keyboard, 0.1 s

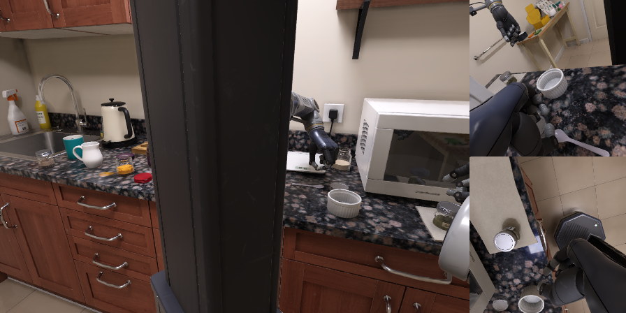R 460 248 484, -25 50 83, 15 86 -48, 4, tips 15 33 124, 15 61 126, 6 43 74, -10 40 66, -22 40 59. L 281 341 786, -9 97 -21, -39 16 91, 7, tips 17 -31 107, 18 -63 108, 6 -43 74, -10 -41 66, -22 -39 59. Base. Camera 409, 0 35 94, 100 1 0

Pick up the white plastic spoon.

L> a4 f6 w1 i2 e6 l1
